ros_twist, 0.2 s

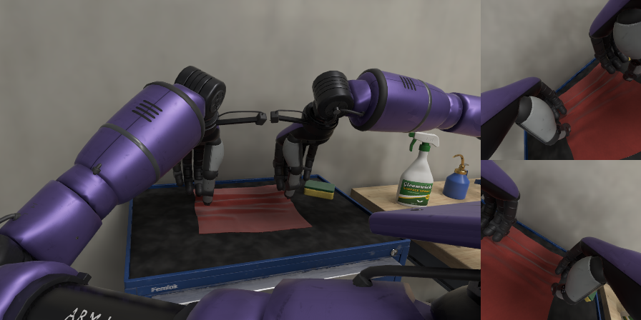R 810 135 55, 1 1 -100, 99 -12 1, 28, tips 27 55 216, 36 109 218, 7 110 219, -22 113 213, -48 117 191. L 814 379 55, 0 -2 -100, -99 12 -1, 30, tips 27 -54 216, 37 -109 218, 7 -111 219, -21 -113 213, -48 -117 191. Camera 12 541 431, 90 -29 -32, -29 -96 5

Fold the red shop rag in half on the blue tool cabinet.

right_twist: {linear: {x: 0.000, y: 0.000, z: 0.000}, angular: {x: 0.00, y: 0.00, z: 0.00}}
right_gripper: {position: 0.034}
right_thumb: {thumb_x: -0.004, thumb_y: -0.014, thumb_z: 0.007}
right_index: {index_x: 0.000, index_y: 0.014, index_z: 0.004}
right_middle: {middle_x: 0.000, middle_y: 0.009, middle_z: 0.000}
right_ring: {ring_x: 0.000, ring_y: 0.000, ring_z: 0.000}
right_little: {little_x: 0.000, little_y: 0.000, little_z: 0.000}
left_twist: {linear: {x: 0.005, y: 0.001, z: -0.001}, angular: {x: 0.00, y: 0.00, z: 0.00}}
left_gripper: {position: 0.032}
left_thumb: {thumb_x: -0.003, thumb_y: 0.040, thumb_z: 0.007}
left_index: {index_x: 0.002, index_y: -0.019, index_z: 0.007}
left_middle: {middle_x: 0.001, middle_y: -0.006, middle_z: 0.003}
left_ring: {ring_x: 0.000, ring_y: 0.000, ring_z: 0.000}
left_little: {little_x: 0.000, little_y: 0.000, little_z: 0.000}
